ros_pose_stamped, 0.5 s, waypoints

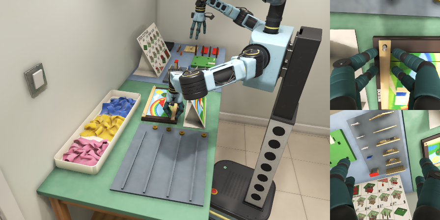R 495 -253 321, 0 0 -100, 0 100 0, 112, tips 19 -66 131, 19 66 131, -19 66 131, -19 -66 131. L 402 240 44, 0 -1 -100, 94 34 0, 23, tips 19 19 130, 19 -20 131, -19 -20 131, -19 20 131. Base. Camera -69 1231 798, 39 -74 -56, -88 -48 2
right_pose: {position: {x: 0.4952, y: -0.2526, z: 0.3206}, orientation: {x: 0.000, y: -1.000, z: 0.000, w: 0.001}}
right_gripper: {position: 0.1117}
right_thumb: {thumb_x: 0.0186, thumb_y: -0.0658, thumb_z: 0.1312}
right_index: {index_x: 0.0186, index_y: 0.0657, index_z: 0.1312}
right_middle: {middle_x: -0.0186, middle_y: 0.0657, middle_z: 0.1312}
right_ring: {ring_x: -0.0186, ring_y: -0.0657, ring_z: 0.1312}
left_pose: {position: {x: 0.4017, y: 0.2405, z: 0.0443}, orientation: {x: 0.575, y: 0.818, z: -0.004, w: 0.002}}
left_gripper: {position: 0.0232}
left_thumb: {thumb_x: 0.0187, thumb_y: 0.0194, thumb_z: 0.1304}
left_index: {index_x: 0.0186, index_y: -0.0201, index_z: 0.1309}
left_middle: {middle_x: -0.0186, middle_y: -0.0204, middle_z: 0.1314}
left_ring: {ring_x: -0.0186, ring_y: 0.0202, ring_z: 0.1313}
base: {forward: 0.0000, left: 0.0000, turn_left: 0.000}

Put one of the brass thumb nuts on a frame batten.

right_pose: {position: {x: 0.4952, y: -0.2525, z: 0.3207}, orientation: {x: 0.000, y: -1.000, z: 0.000, w: 0.001}}
left_pose: {position: {x: 0.3938, y: 0.2590, z: 0.0668}, orientation: {x: 0.567, y: 0.823, z: -0.009, w: 0.005}}
left_gripper: {position: 0.0318}
left_thumb: {thumb_x: 0.0187, thumb_y: 0.0240, thumb_z: 0.1311}
left_index: {index_x: 0.0186, index_y: -0.0242, index_z: 0.1309}
left_middle: {middle_x: -0.0186, middle_y: -0.0248, middle_z: 0.1314}
left_ring: {ring_x: -0.0186, ring_y: 0.0246, ring_z: 0.1313}
base: {forward: 0.0001, left: 0.0000, turn_left: 0.000}
